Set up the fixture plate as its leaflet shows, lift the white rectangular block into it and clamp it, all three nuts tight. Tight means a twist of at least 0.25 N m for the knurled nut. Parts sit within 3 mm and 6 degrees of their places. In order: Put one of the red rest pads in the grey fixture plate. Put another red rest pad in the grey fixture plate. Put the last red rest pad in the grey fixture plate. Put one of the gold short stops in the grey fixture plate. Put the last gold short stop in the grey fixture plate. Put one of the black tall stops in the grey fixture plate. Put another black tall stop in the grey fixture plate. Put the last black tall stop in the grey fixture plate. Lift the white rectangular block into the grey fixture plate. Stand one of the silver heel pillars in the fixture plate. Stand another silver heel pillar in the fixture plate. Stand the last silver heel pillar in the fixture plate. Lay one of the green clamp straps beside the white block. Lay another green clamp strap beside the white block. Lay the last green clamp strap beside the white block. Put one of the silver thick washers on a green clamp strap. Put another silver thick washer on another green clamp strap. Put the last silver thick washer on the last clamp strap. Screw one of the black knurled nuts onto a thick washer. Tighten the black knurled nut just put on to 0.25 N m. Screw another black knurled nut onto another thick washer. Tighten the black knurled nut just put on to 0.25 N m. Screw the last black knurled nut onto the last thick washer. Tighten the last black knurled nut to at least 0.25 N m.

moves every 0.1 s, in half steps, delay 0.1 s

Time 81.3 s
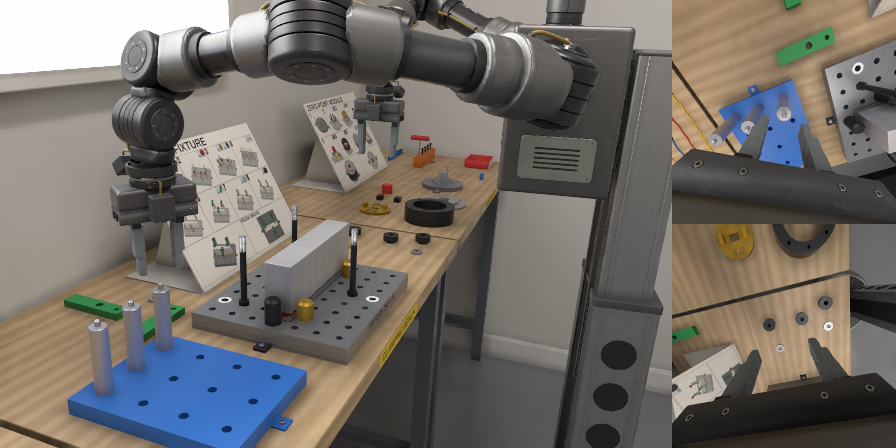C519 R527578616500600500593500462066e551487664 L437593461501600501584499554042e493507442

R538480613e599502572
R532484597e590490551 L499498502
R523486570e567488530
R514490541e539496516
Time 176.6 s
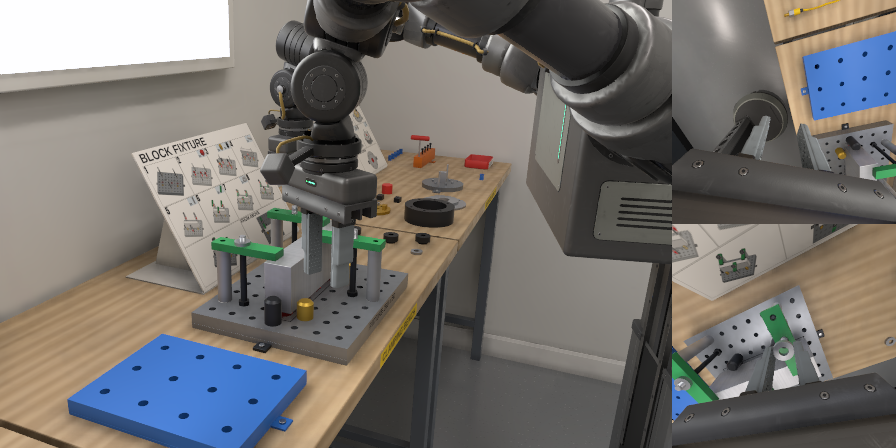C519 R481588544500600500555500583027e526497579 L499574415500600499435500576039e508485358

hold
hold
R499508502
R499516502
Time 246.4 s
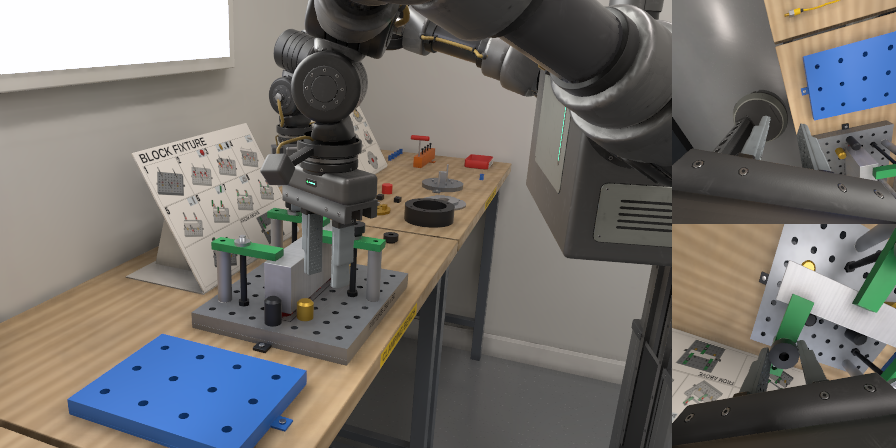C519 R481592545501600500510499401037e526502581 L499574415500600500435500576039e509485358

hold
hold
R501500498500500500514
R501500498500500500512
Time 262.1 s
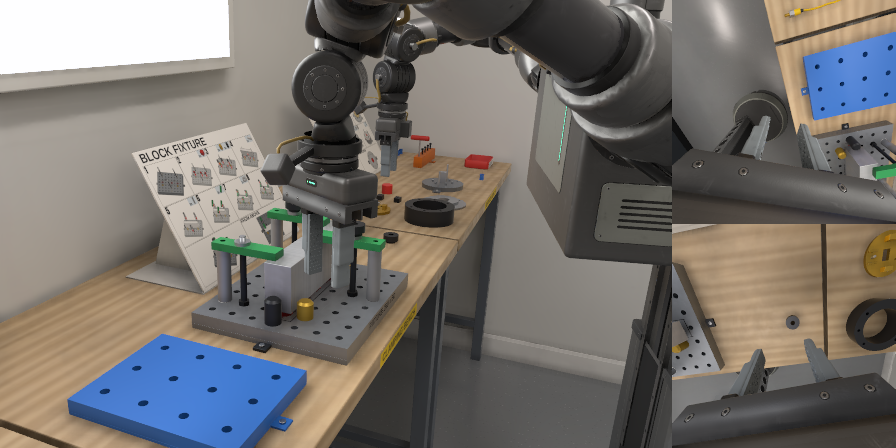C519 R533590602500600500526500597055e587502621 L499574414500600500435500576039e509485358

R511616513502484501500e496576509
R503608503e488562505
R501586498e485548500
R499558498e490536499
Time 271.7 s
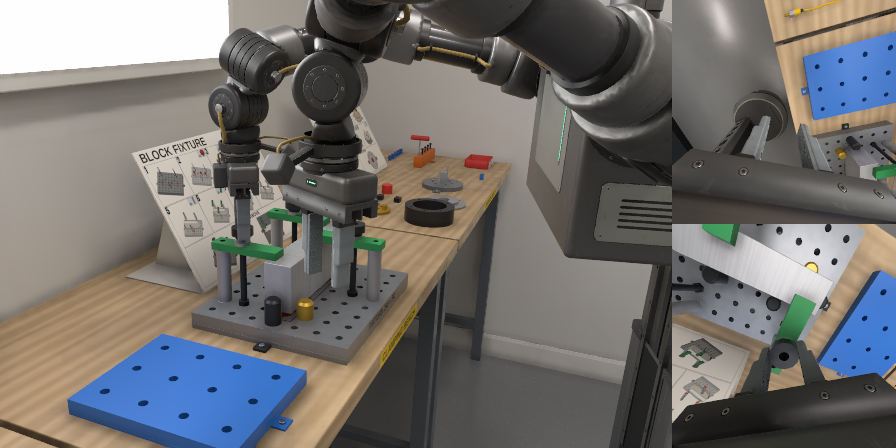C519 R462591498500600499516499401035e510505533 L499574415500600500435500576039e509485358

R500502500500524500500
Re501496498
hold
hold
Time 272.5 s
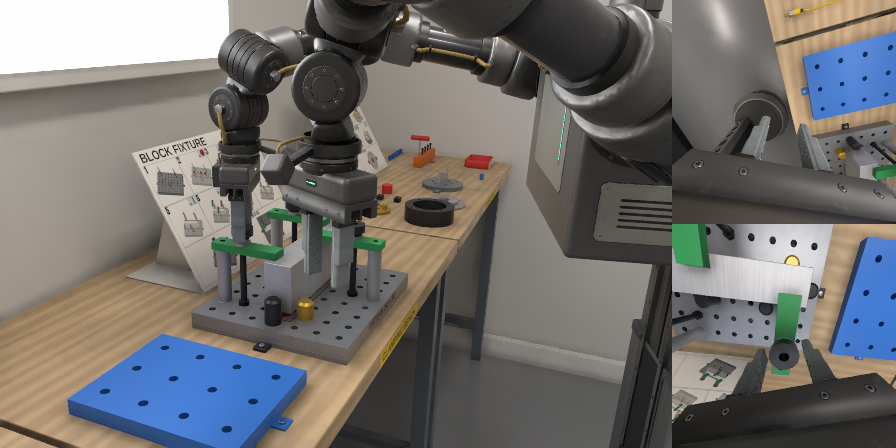C519 R462592498500600499496499400049e510506534 L499574415500600500435500576039e509485358

R502498501500492500500
R502498501500450500500
R500500500500408500500
R498500499500388500500e507472489
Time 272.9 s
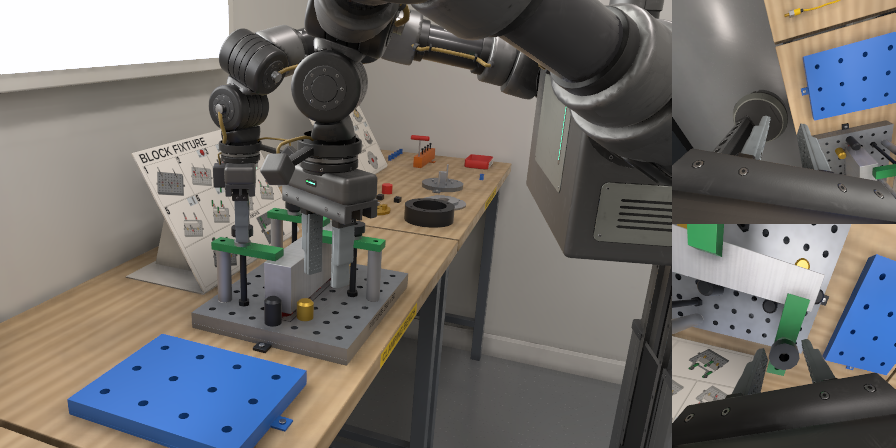C519 R462592498501600499521499402049e510505534 L499574415500600500435500576039e509485358

R500498500500382500500
R502498501500384500500
R500500500500384500500
R499500502500382500500e503490495
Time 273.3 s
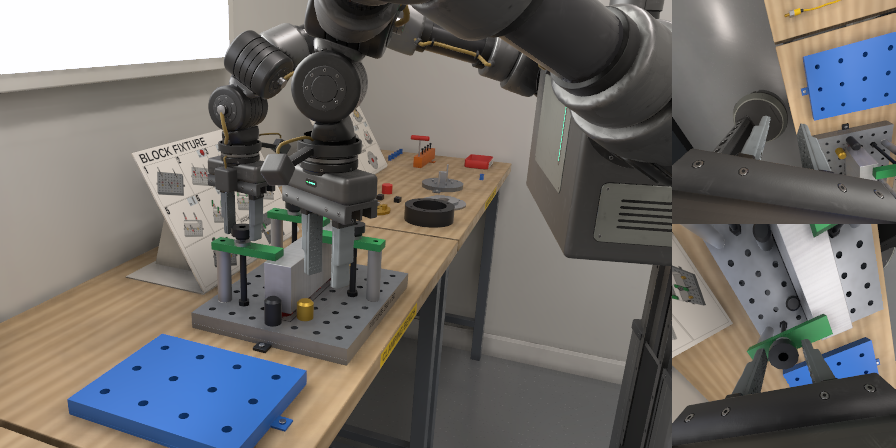C519 R462592498501600500588499452049e511500531 L499574414500600500435500576039e509485358

R499500502500382500500e500500500
R500498500500386500500e499502502
R500498500500386500500e499500502
R500500500500384500500e500500500
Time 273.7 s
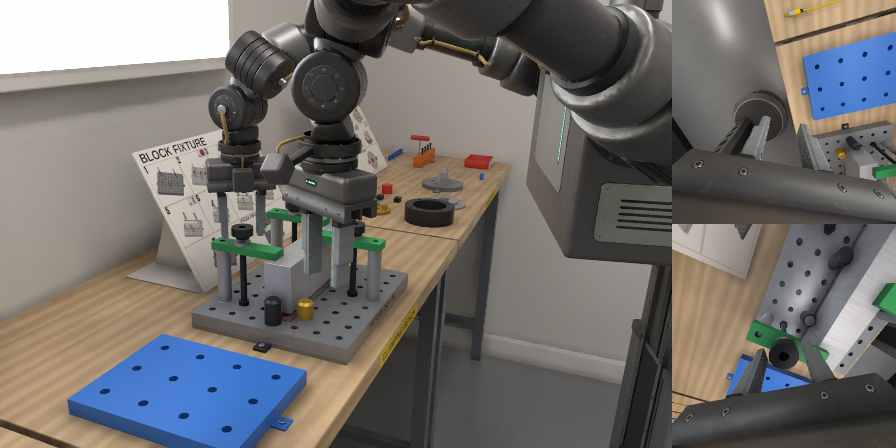C519 R462591498501600500593499537049e512499530 L499574415500600500435500576039e509485358

R500500500500384500500e502496501
R500500500500384500500e501498502
R500498500500384500500e501498504
R500500500500382500500e499500502
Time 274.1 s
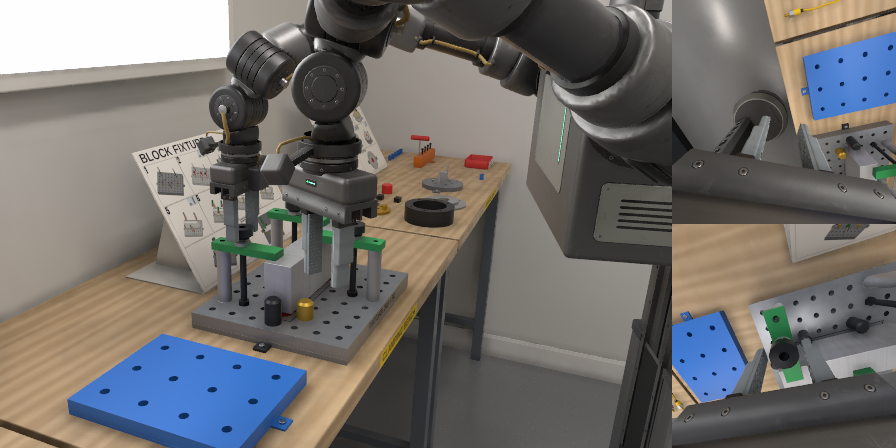C519 R462592498500600501532500595049e512498530 L499574415500600500435500576039e509485358

R500500500500382500500e501500504
R500500500500384500500e501498502
R500498500500384500500e501496502
R500498500500382500500e500498500
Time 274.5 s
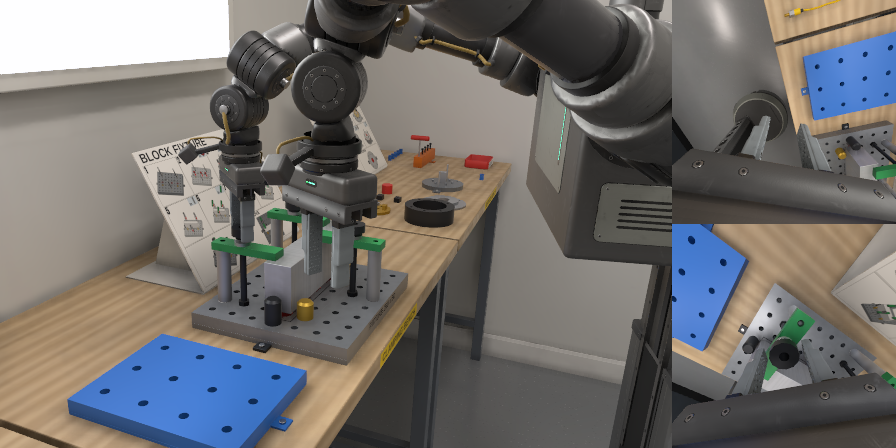C519 R462592498499600500448500586049e512498531 L499574415500600500435500576039e509485358

R500500500500382500500e499500502
R500500500500382500500e499502502
R500500500500384500500e500500500
R502500501500382500500e501498498
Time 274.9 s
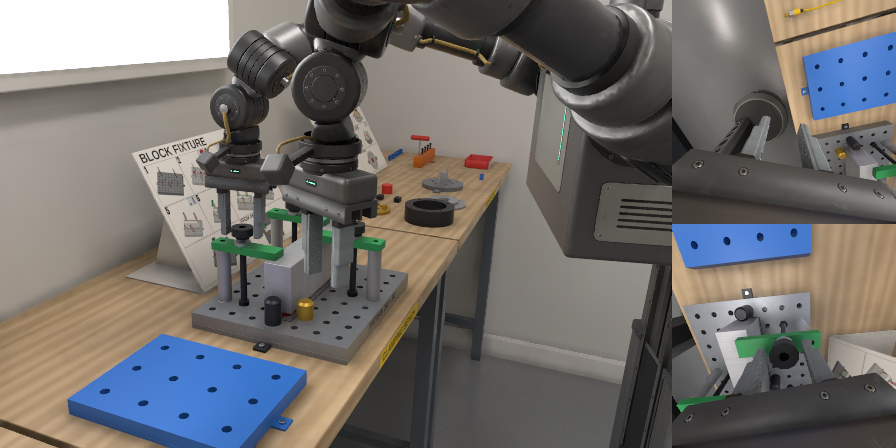C519 R462591498499600500401499515049e512498531 L499574415500600500435500576039e509485358

R502498501500390500476
R500498500500430500500
R500500500500476500500
hold
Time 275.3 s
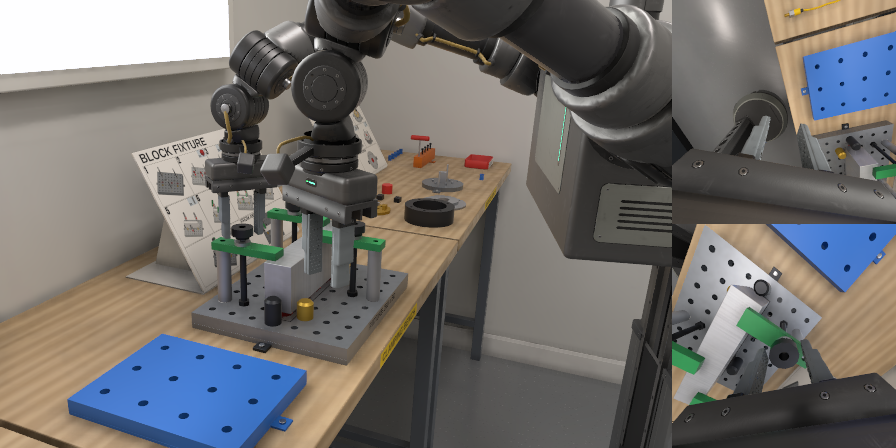C519 R462591498499600499412499453039e512496530 L499574415500600500435500576039e509485358

hold
hold
R500500500500508500500
R500500500500548500500
R500500500500592500500
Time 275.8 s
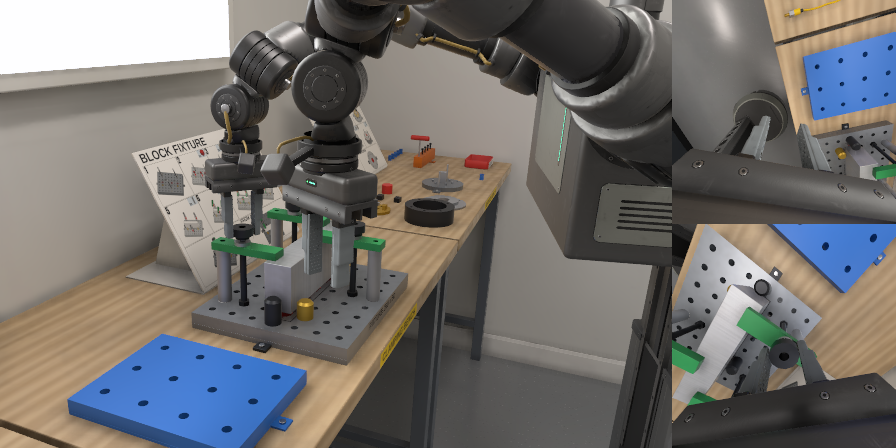C519 R462591498499600500411499455037e512496530 L499574415500600500435500576039e509485358

R500500500500614500500
R500500500500616500500
R500500500500618500500
R500500500500618500500
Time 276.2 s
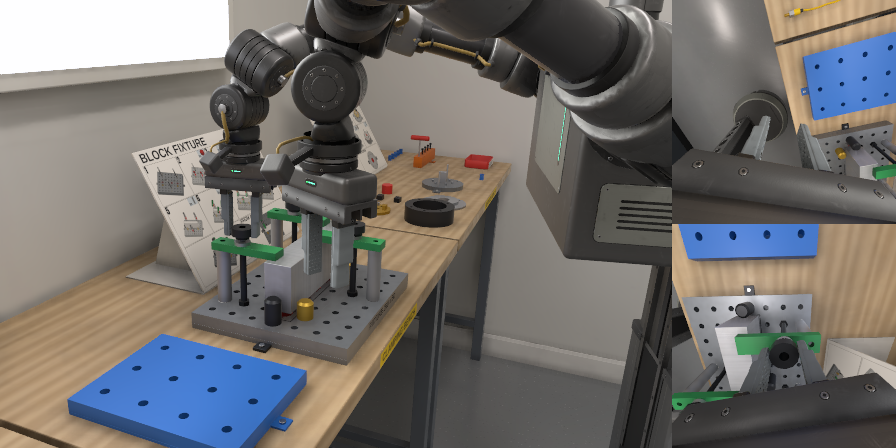C519 R462591498499600500404499529037e511501532 L499574415500600500435500576039e509485358

R502500501500616500500e497516505
R502500501499616502500e499502504
R502500501499616502500e499500502
R502500501500616500500e500504500
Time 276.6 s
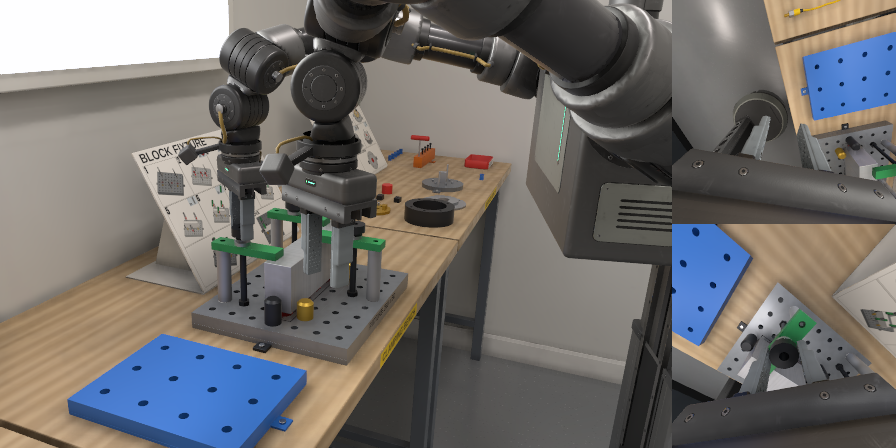C519 R462591498500600500461500592037e510505533 L499574415500600500435500576039e509485358

R502500501500616500500e499502496
R502500501500616500500e501498498
R502500501500616500500e501498498
R502500501500616500500e501500498
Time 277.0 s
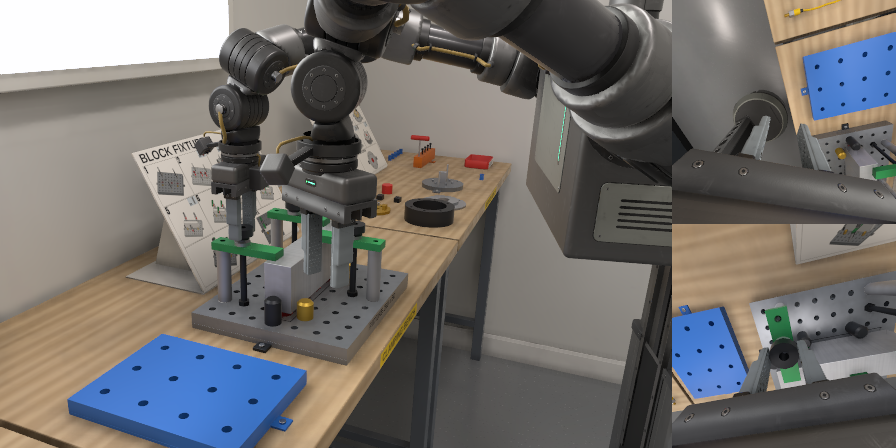C519 R462591498500600501546500589037e510505533 L499574415500600500435500576039e509485358

R502500501500618500500e500502500
R502500501500616500500e500500500
R502500501500616500500e500498500
R500500500500618500500e500500500
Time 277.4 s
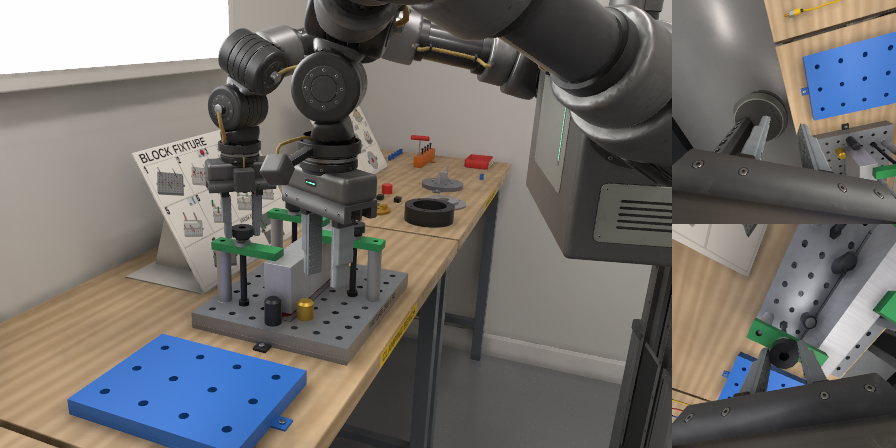C519 R462592498501600500597499523037e510505533 L499574415500600500435500576039e509485358

R500500500500618500500e499504502
R500500500500618500500e499504502
R500500500502616501500e501500502
R500500500502616501500e501498502
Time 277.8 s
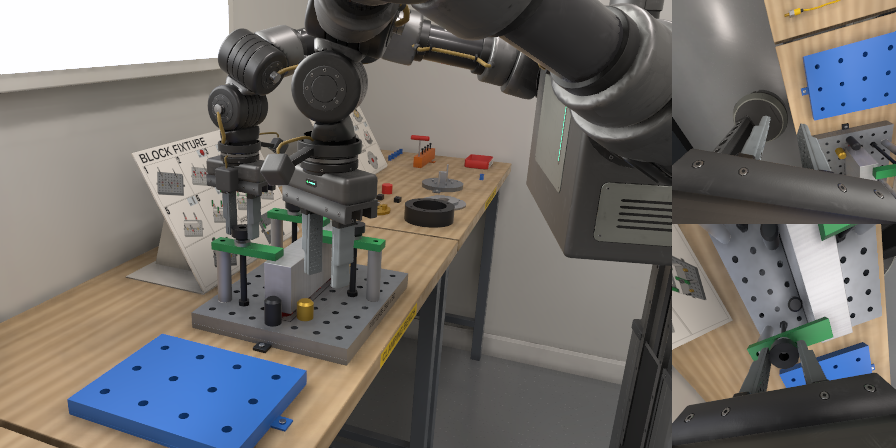C519 R462592498501600500580499440037e510505533 L499574415500600500435500576039e509485358

R500500500502618501500e500502500
R500500500502610501500
R500500500500568500500
R500500500500526500500
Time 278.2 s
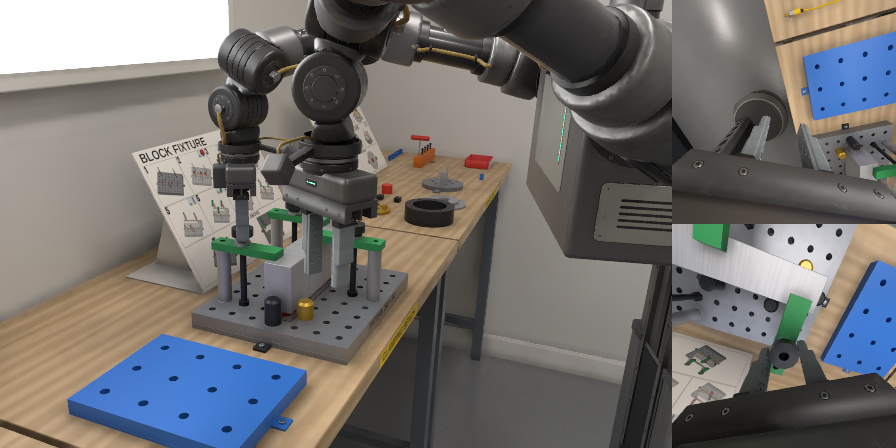C519 R462592498501600499508499400037e510507533 L499574415500600500435500576039e509485358

hold
hold
R500500500500500500515
R500500500500500500512
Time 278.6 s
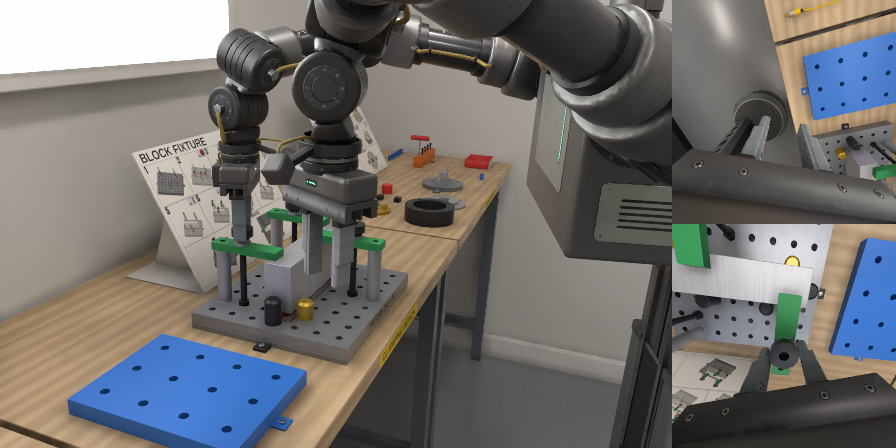C519 R462592498501600499496499400037e510508534 L499574415500600500435500576039e509485358

hold
hold
R502500501500492500500
R500500500500450500500e503486497
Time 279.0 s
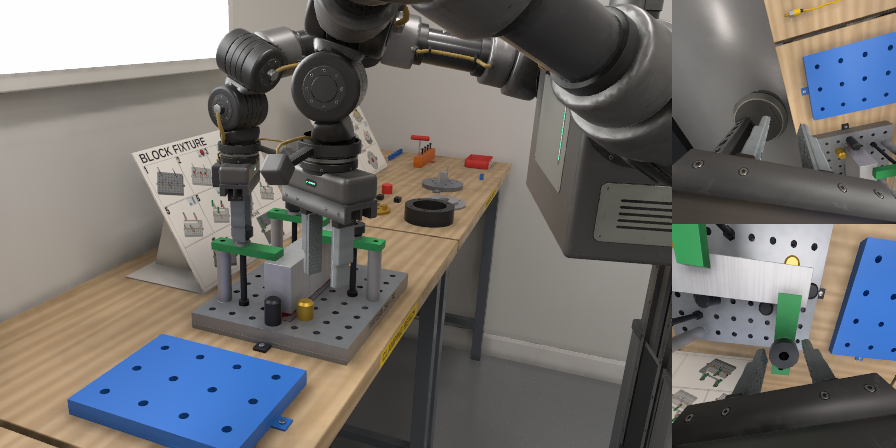C519 R462592498501600499496499400049e510508534 L499574415500600500435500576039e509485358

R500500500500408500500
R500500500500388500500
R502498501500384500500e507468489
R502498501500384500500
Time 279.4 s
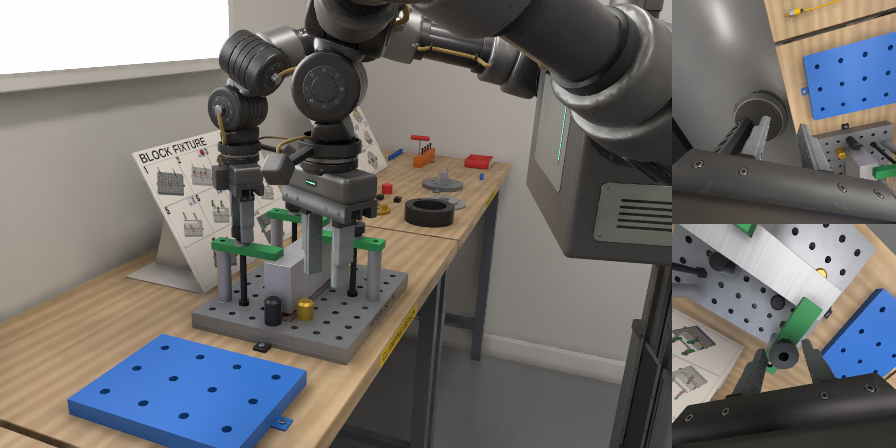C519 R462592498501600500551499414049e510504532 L499574415500600500435500576039e509485358

R500498500500384500500
R500500500500384500500e504486493
R500500500500382500500e502496501
R500500500500384500500e500500500
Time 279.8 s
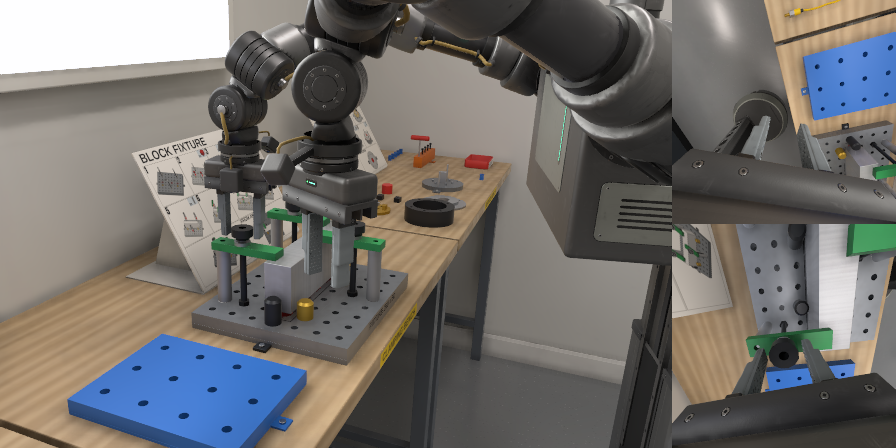C519 R462592498501600501599499484049e512499530 L499574415500600500435500576039e509485358

R499500502500384500500e499500502
R499500502500382500500e499500502
R500500500500384500500e499502502
R500500500500384500500
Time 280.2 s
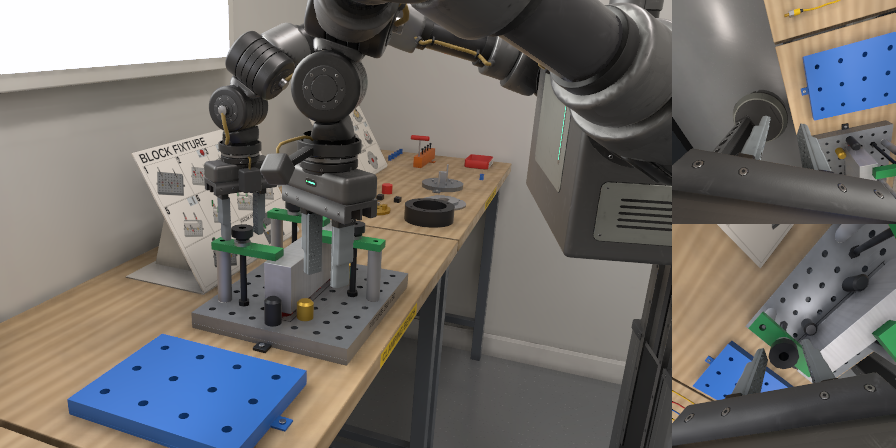C519 R462592498500600501576499565049e512499530 L499574415500600500435500576039e509485358

R500500500500384500500e501496502
R500498500500382500500e499502504
R500500500500382500500e499504504
R500500500500384500500e499504504
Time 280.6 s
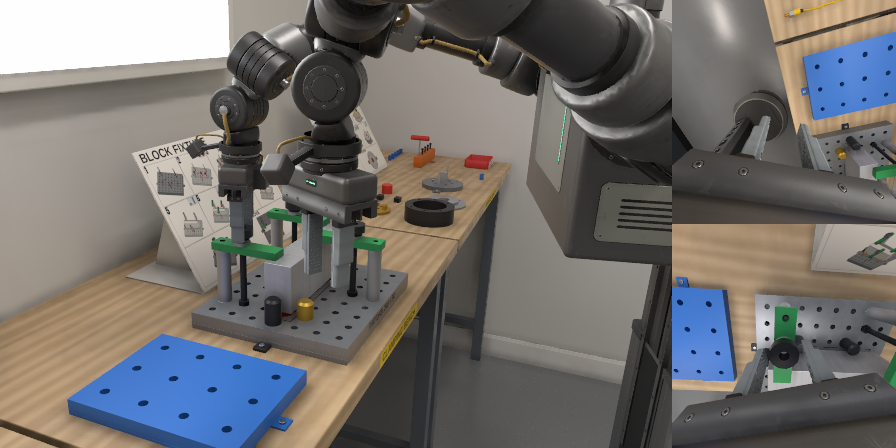C519 R462592498500600501499499600049e512498530 L499574415500600500435500576039e509485358

R502500501500382500500e499502504
R502500501500382500500
R500500500500382500500e501496498
R500498500500382500500e498502499
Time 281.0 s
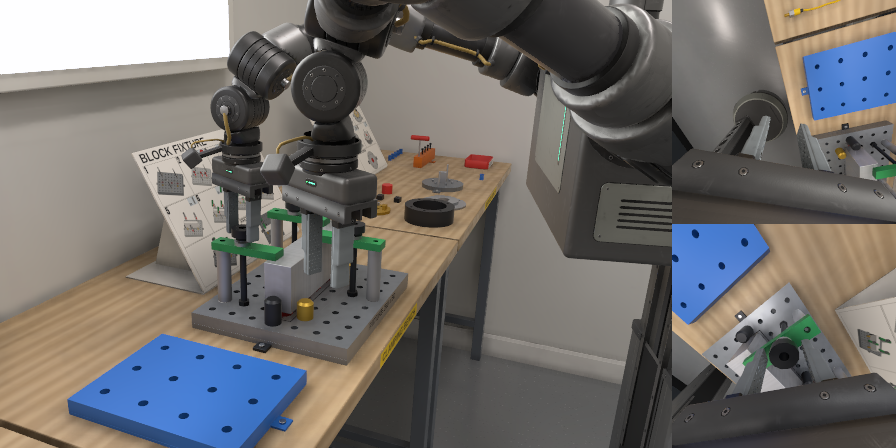C519 R462592498499600500423499564049e512498531 L499574415500600500435500576039e509485358

R500500500501384498500e499504502
R500500500500384500500e500500500
R500500500500392500476e501498498
R500498500500430500500
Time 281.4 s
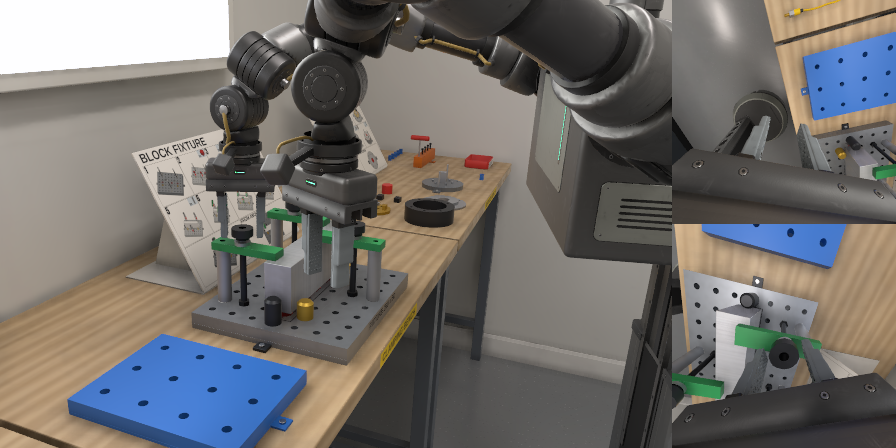C519 R462592498500600500402500483049e512498531 L499574415500600500435500576039e509485358

R500498500500476500500
R502500501
R500500500500508500500
R500500500500548500500
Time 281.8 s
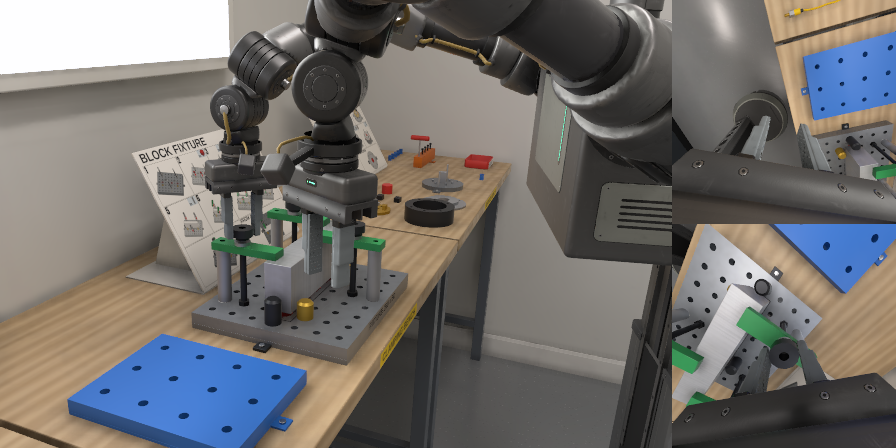C519 R462592498500600500412500453037e512497531 L499574415500600500435500576039e509485358

R500500500500594500500
R500500500500614500500
R500500500500616500500
R500500500500616500500
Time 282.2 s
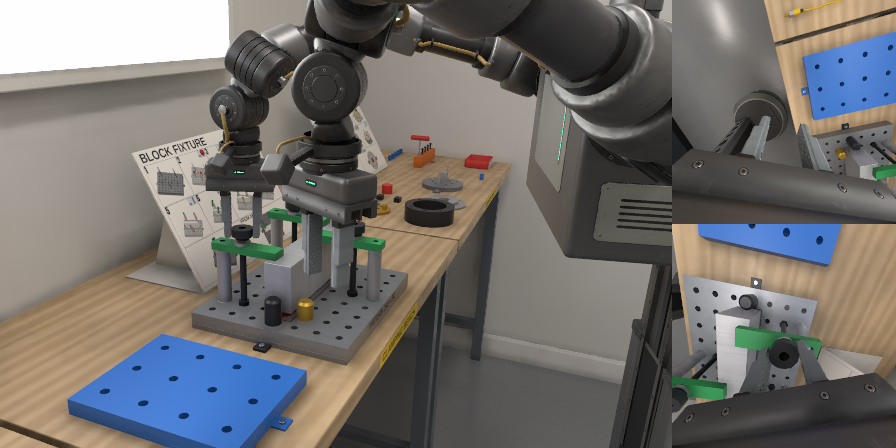C519 R462592498500600500400500508037e511501532 L499574415500600500435500576039e509485358

R500500500500616500500e497520505
R500500500499616502500e498510506
R500500500499618502500e499502502
R500500500500616500500e502496501
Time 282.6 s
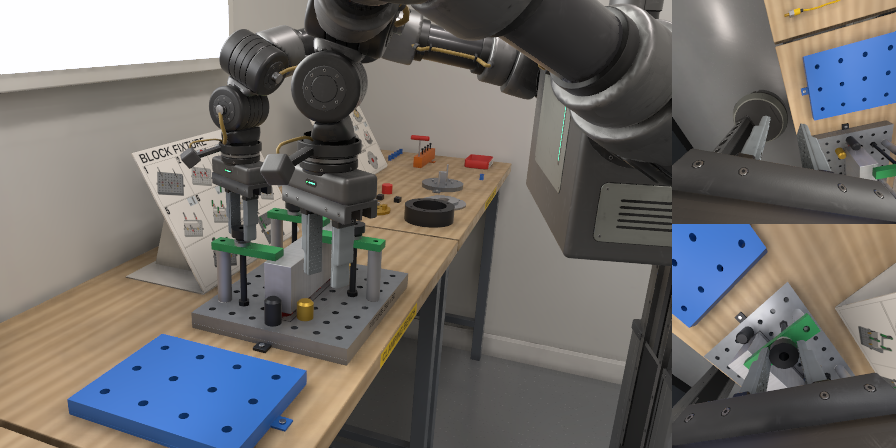C519 R462592498500600500442500582037e510505533 L499574415500600500435500576039e509485358

R500500500500616500500e501498498
R502500501500618500500e500500500
R502500501500618500500e500500500
R502500501500618500500e500500500
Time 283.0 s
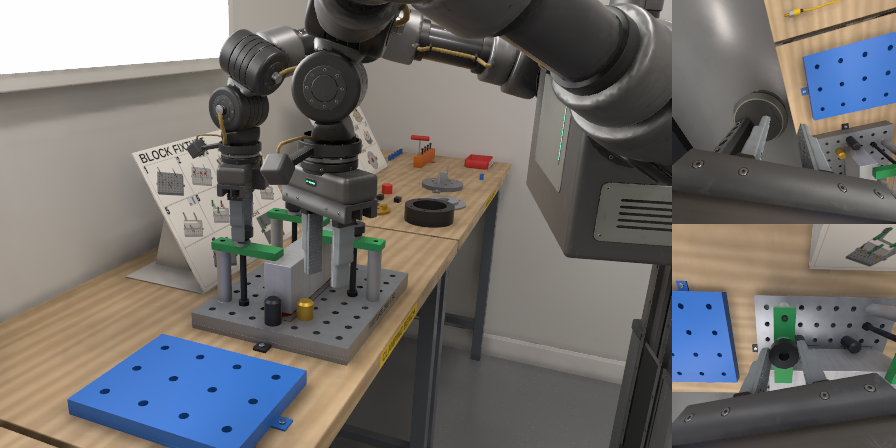C519 R462592498500600500525500597037e510505533 L499574415500600500435500576039e509485358

R502500501500616500500e500500500
R502500501502618501500e501500498
R502500501502618501500e501500498
R500500500500616500500e500502500
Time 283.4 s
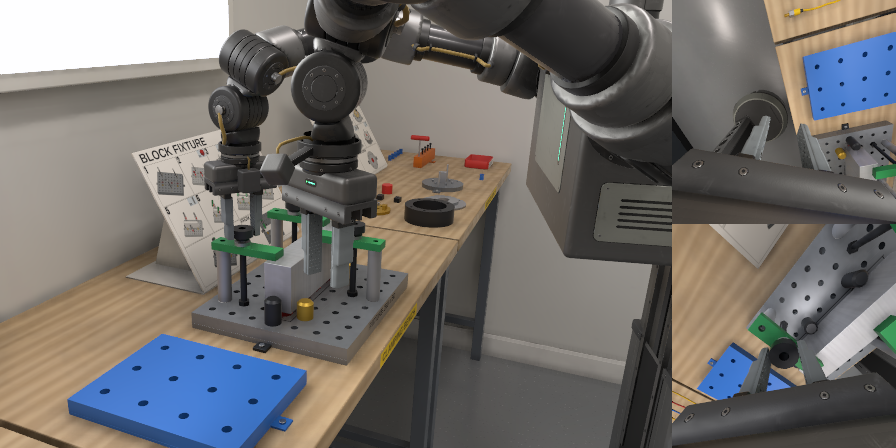C519 R462592498500600500590500543037e510505533 L499574415500600500435500576039e509485358

R500500500500618500500e501500498
R500500500500616500500e500500500
R500500500500616500500e499504502
R500500500500616500500e499502502
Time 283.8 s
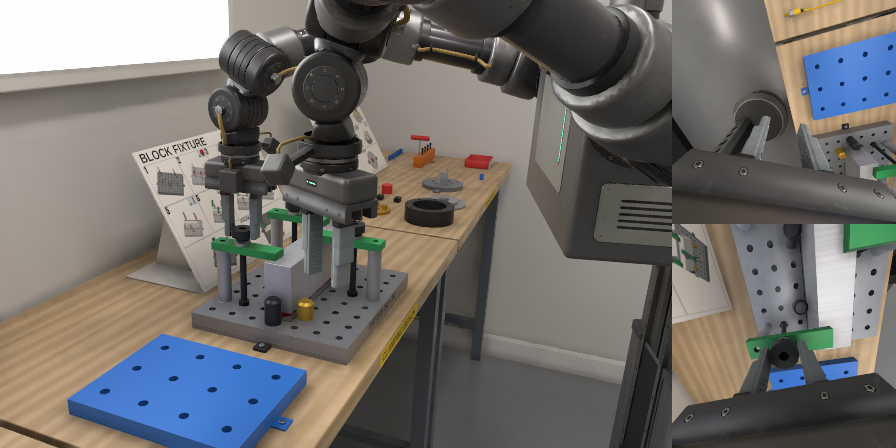C519 R462592498501600500591499458037e510505533 L499574415500600500435500576039e509485358

R500500500500618500500e501498502
R500500500500618500500
R500500500500608500500e499502502
R500500500500570500500
